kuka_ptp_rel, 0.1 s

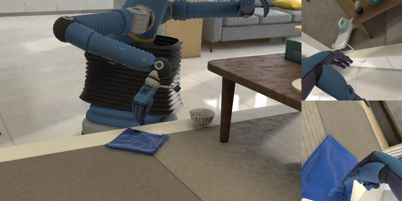R joints 109 109 -92 106 58 -94 104, 402 -894 70, -15 8 -98, -29 -96 -3, 0, tips 16 35 144, 15 47 143, 6 36 75, -9 33 63. L joints 121 21 -58 113 62 -116 76, 703 -28 426, 0 0 -100, -100 0 0, 116, tips 15 27 139, 23 -111 142, 6 -111 142, -10 -112 137. Torso joints 8. Camera 992 -2520 749, -31 90 -32, 94 33 2

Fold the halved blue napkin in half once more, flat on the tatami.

R: PTP_REL {A1 0.09, A2 0.54, A3 -0.17, A4 0.69, A5 -0.34, A6 0.53, A7 1.23}
R: GRIP(0.1)
R: SET_thumb({thumb_x 0.0, thumb_y -7.0, thumb_z 0.0})
R: SET_index({index_x 0.0, index_y 8.0, index_z 1.0})
R: SET_middle({middle_x 0.0, middle_y 0.0, middle_z 2.0})
R: SET_ring({ring_x 0.0, ring_y -1.0, ring_z 3.0})
